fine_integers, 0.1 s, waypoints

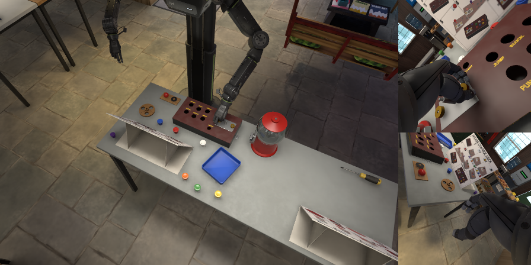R 396 -297 1013, 0 0 -100, 76 65 0, 50, tips 13 8 104, 20 71 106, 5 71 105, -8 34 56, -18 33 50. L 440 410 875, 0 -2 -100, -100 7 -1, 22, tips 18 -23 104, 20 -56 104, 5 -59 105, -8 -36 47, -18 -35 43. Base. Camera 1252 720 2090, -47 -25 -84, -48 88 0
39645,-29721,101290,-13203,-28480,8,4961,1257,832,10407,1987,7054,10562,523,7052,10507,-801,3402,5564,-1796,3288,5005,44023,41000,87461,21365,-22923,224,2190,1847,-2263,10355,1969,-5552,10413,482,-5875,10522,-810,-3599,4686,-1818,-3476,4276,0,0,0

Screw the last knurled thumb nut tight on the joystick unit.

39641,-29803,101269,-13202,-28474,-4,5033,1255,738,10492,1984,7073,10563,541,7043,10582,-801,3402,5572,-1783,3289,5013,43994,41894,87661,29257,-11802,124,2638,1315,-1918,10476,1969,-5851,10513,479,-5924,10518,-810,-3399,5186,-1818,-3276,4776,-9,5,8
